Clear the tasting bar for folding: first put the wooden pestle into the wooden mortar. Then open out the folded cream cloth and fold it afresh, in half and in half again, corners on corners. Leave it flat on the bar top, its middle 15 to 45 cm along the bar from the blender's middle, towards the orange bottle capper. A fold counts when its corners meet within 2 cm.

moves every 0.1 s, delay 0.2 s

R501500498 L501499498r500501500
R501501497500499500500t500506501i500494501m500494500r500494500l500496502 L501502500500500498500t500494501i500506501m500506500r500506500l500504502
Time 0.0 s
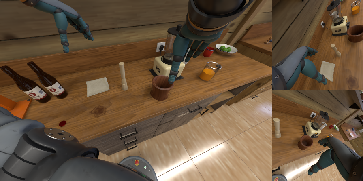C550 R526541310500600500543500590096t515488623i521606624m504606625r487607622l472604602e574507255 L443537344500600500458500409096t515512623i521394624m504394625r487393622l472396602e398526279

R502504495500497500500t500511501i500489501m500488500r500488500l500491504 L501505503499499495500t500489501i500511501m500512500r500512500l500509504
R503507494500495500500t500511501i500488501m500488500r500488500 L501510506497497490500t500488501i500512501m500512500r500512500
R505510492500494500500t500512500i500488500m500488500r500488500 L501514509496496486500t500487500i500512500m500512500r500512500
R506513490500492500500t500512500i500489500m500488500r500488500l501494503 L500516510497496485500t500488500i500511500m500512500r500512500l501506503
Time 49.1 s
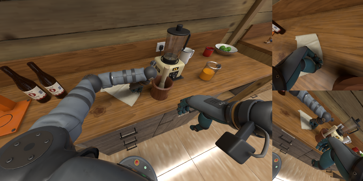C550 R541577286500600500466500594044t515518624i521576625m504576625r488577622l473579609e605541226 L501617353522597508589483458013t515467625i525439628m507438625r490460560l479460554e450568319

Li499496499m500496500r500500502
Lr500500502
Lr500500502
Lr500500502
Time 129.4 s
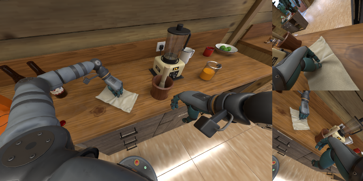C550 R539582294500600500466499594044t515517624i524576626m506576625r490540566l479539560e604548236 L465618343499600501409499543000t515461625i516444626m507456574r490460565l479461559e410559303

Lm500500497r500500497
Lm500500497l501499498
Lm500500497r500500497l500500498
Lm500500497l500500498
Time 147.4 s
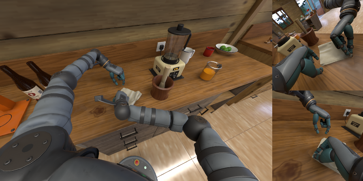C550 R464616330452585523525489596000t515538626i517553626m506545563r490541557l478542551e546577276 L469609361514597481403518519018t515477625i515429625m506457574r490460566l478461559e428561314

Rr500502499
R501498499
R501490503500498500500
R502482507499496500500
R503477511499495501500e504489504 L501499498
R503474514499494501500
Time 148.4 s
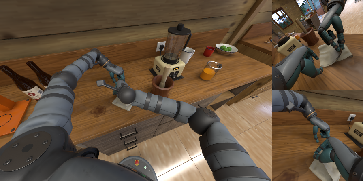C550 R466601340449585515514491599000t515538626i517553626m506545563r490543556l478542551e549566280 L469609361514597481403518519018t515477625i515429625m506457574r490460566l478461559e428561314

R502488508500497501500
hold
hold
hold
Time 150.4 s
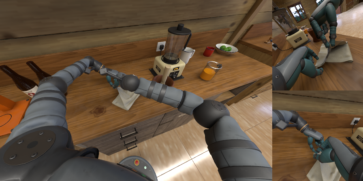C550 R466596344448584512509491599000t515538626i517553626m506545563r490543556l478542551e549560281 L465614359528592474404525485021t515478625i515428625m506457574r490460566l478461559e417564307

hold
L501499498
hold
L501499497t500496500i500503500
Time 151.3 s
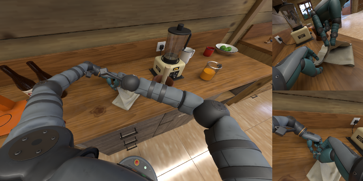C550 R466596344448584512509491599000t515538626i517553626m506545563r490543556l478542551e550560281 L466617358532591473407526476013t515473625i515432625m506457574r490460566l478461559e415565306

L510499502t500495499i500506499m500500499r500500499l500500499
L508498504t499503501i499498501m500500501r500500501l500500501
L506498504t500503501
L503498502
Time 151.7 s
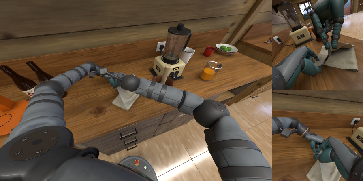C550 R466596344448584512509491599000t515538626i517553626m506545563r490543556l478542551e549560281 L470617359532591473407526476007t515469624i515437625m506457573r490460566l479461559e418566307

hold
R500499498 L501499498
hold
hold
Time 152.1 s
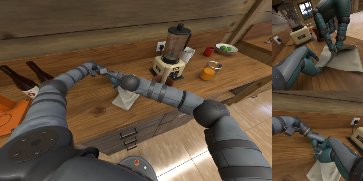C550 R466596344448584512509491599000t515538626i517553626m506545563r490543556l478542551e549560281 L471617360532591473407526476011t515472625i515434626m506457574r490460567l479461560e419566308

hold
L499500498t500494500i501507500
L497500498
L497500497t500494500i501507500
L497500497t500495500i501507500
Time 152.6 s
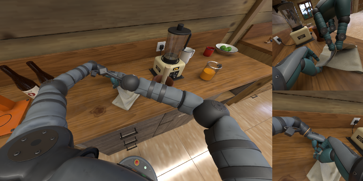C550 R466596344448584512509491599000t515538626i517553626m506545563r490543556l478542551e549560281 L471617360532591473407526475005t515468625i516439626m506457574r490460567l479461560e419566308

L498499497t500495500i501507500
L498499497t500495499i501507499
L498500497t500495499i501507498
Lt500495500i501507498
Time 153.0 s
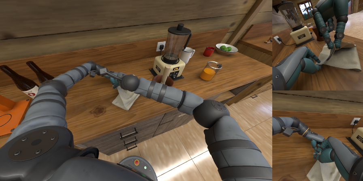C550 R466596344448584512509491599000t515538626i517553626m506545563r490543556l478542551e549560281 L469617360532591473407526475000t515463625i517446626m506457574r490460567l479461560e418566307

Li501506499
Lt499494500i500504499
Lt500493498i501507498m500500499r500500499l500500499
Lt501488495i502511496m500500497r500500497l500500498
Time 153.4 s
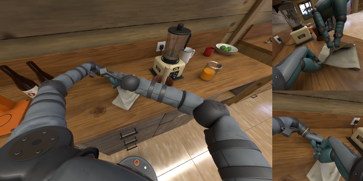C550 R466596344448584512509491599000t515538626i517553626m506545563r490543556l478542551e549560281 L469618360532591473407526475000t515462626i516447626m506457574r490460567l479461560e418566307

Lt502484494i503515494l501500497
R502496497501500499500 L498492498500499500500m500500497r500500497
R505490494501501499500 L495481499499497501500m500500497r500500497l501499497
R507484491502502499500 L492470499499495501500m500500497r500500497
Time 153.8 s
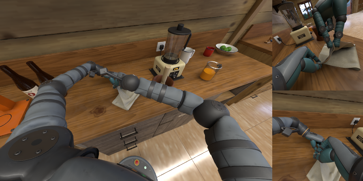C550 R466596343448585513509491599000t515538626i517553626m506545563r490543556l478542551e550560281 L469617360533591473407526475000t516462625i519448626m506457571r490460564l479461557e418566307

R508481488503503499500e509483500 L490463499498494501500m500500497r500500497l500500498
R509479488503503499500e509479500 L489459499498493501500m500500497r500500497l500500498
R510478489502503499500 L490459498498493501500m500500497l500500498
R510476489502503499500 L492459494498491500500m500500497r500499497l500499498
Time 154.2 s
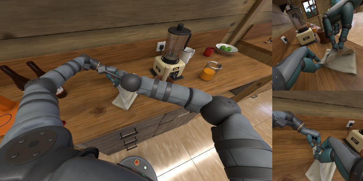C550 R470588340450585518513487598000t515538626i517553626m506545563r490543556l478542551e554554281 L464602360533591474409524466000t516462625i519448626m506456567r490460560l479460554e412559304

R510474489502503498500e506473498 L493459491498487499500m500500497l500499498
R510472490502503498500e505469497 L493459488498485499500m500499498
R509471491503503498500e504473496 L494459486498484499500m500499498r499499499l500499499
R510470491503503498500e504471494 L495460486498484499500m500499499l500499499
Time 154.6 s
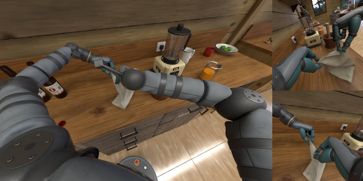C550 R474577336453585523517483597000t515538626i517553626m506545563r490543556l478542551e557543280 L461584358538590478417523450000t516462625i519448626m506456564r490459557l479459552e403553295

R510470492502503498500e503468492 L496460486498485498500r500499499
R510469493502503498500e502466490 L497460484498484498500r500499499
R510468494502502498500e502469489 L498460483499483497500
R510468495502502498500e501468486 L498461483499483497500r500499499
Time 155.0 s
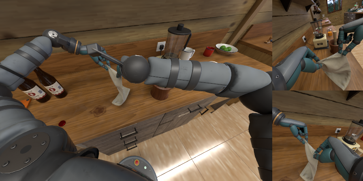C550 R478563334457586528521479595000t515538626i517553626m506545563r490543556l478542551e559529276 L459566352545588485432523430000t516462625i519447626m506455563r490458556l478458551e396548285

R510468496503503499500e500473487 L499461482499483497500
R510470497503503499500 L499465484500485497500e495499488
R508475497502502499500 L499471487500488497500e497502493
R505484498501501499500 L500482492499492498500
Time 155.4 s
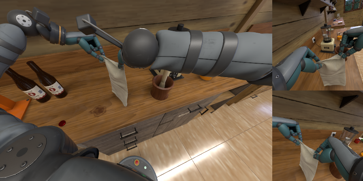C550 R483550333460585533524475594000t515538626i517553626m506545563r490543556l478542551e560517271 L458550346551586497452526416000t515461625i519447626m506455563r490457556l478458551e393546277

R503494498 L500493496
hold
hold
hold
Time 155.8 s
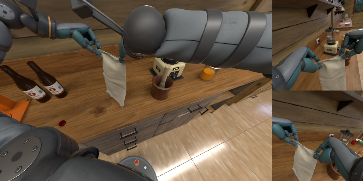C550 R484546333461585534525474593000t515538626i517553626m506545563r490543556l478542551e561516270 L458545344552585500459526412000t515461625i519447626m506455563r490457556l478458551e392547276

hold
hold
hold
hold
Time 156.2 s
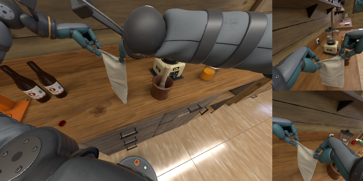C550 R484546332461585534525474593000t515538626i517553626m506545563r490543556l478542551e561516270 L458545344552585500459526413000t515461625i519447626m506455563r490457556l478458551e392547276

hold
hold
hold
hold
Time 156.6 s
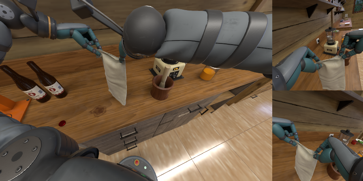C550 R484546332461585534525474593000t515538626i517553626m506545563r490543556l478542551e561516270 L458545344552585500459525413000t515461625i519447626m506455563r490457556l478458551e392547276

hold
hold
hold
hold
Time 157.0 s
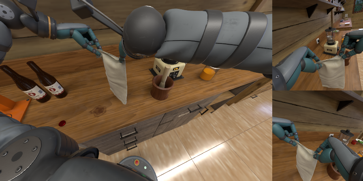C550 R484546332461585534525474593000t515538626i517553626m506545563r490543556l478542551e561516270 L458545344552585500459525413000t515461625i519447626m506455563r490457556l478458551e392547276

hold
hold
hold
hold
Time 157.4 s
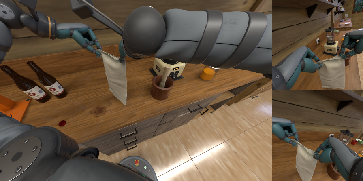C550 R484546332461585534525474593000t515538626i517553626m506545563r490543556l478542551e561516270 L458545344552585500459525413000t515461625i519447626m506455563r490457556l478458551e392547276

hold
hold
hold
hold
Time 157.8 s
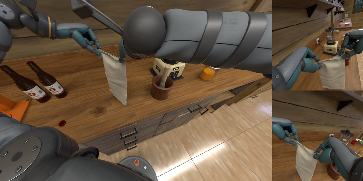C550 R484546332461585534525474593000t515538626i517553626m506545563r490543556l478542551e561516270 L458545344552585500459525413000t515461625i519447626m506455563r490457556l478458551e392547276

hold
hold
hold
hold
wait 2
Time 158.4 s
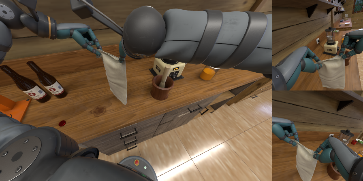C550 R484546332461585534525474593000t515538626i517553626m506545563r490543556l478542551e561516270 L458545344552585500459525413000t515461625i519447626m506455563r490457556l478458551e392547276

hold
hold
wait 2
R505506506500501500500 L505506507
R509512515 L508514515
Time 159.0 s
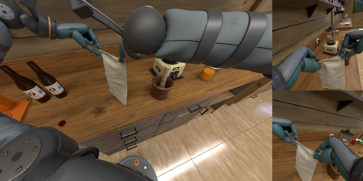C550 R484546332461585534525474593000t515538626i517553626m506545563r490543556l478542551e561516270 L458545344552585500459525413000t515461625i519447626m506455563r490457556l478458551e392547276

R511518521 L511520521
R512521522 L511522522
R512524521 L511525521
R511525519500501500500 L511526520
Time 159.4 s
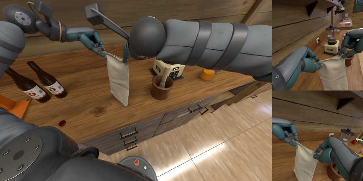C550 R488553341461586534526474593000t515538626i517553626m506545563r490543556l478542551e562521272 L462553353552585500459525413000t515461625i519447626m506455563r490457556l478458551e394547281

R510526518 L510526519
R510527519501501500500 L510526519
R511527519 L510527519
R511527519 L511526520
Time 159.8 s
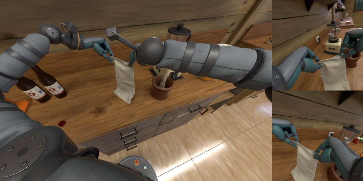C550 R492564349461586534526474593000t515538626i517553626m506545563r490543556l478542551e563529275 L466564361552585500459525413000t515461625i519447626m506455563r490457556l478458551e397548287

R511525520500501500500 L511526520
R511525520e495528508 L510525520
R511525520e497538507 L510525520
R511525520501501500500e495534505 L511524520
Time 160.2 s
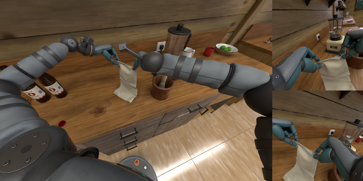C550 R496575359462586535527474593000t515538626i517553626m506545563r490543556l478542551e562538278 L471576371552585500459525413000t515461625i519447626m506455563r490457556l478458551e402552294

R511523518 L510523518
R509519514 L508519515
R505510507 L505510508
hold
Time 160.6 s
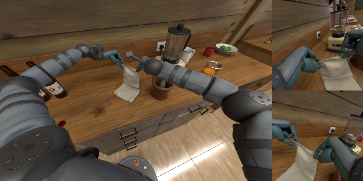C550 R500586368462585535528474592000t515538626i517553626m506545563r490543556l478542551e560549279 L475587380552585500459525413000t515461625i519447626m506455563r490457556l478458551e408556301

hold
hold
hold
hold
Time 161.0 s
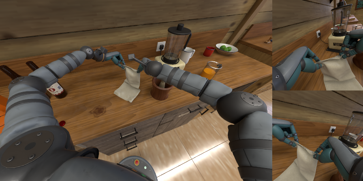C550 R501588369462585536528474592000t515538626i517553626m506545563r490543556l478542551e559549279 L475588381552585500459525413000t515461625i519447626m506455563r490457556l478458551e409556301

R501499499
L500498500
hold
hold
L501499498
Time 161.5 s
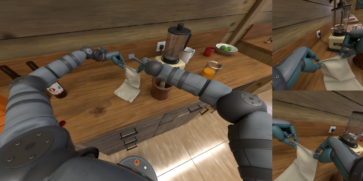C550 R501588369462585536528474592000t515538626i517553626m506545563r490543556l478542551e559549279 L475588382552585500459525413000t515461625i519447626m506455563r490457556l478458551e409556302

hold
R500497498 L500497498501500500500
R499489499500500499500 L499489498501499499500
R498479500501500497500 L497479499501498499500
R497471501502499496500 L496471499502498498500
R496466501502499495500 L496467499502498498500
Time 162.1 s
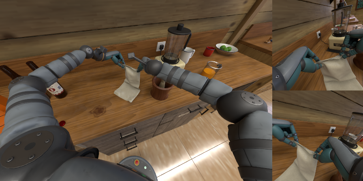C550 R501585370463586536528473592000t515538626i517553626m506545563r490543556l478542551e558546280 L475585382553585501460527412000t515461625i519447626m506455563r490457556l478458551e408555301

R495465501501499495500 L495465499502497498500
R495466501501499495500 L495466498502497498500
R496470500502499496500 L495470498502498498500e499492500
R496473499502499497500 L495474497502498498500
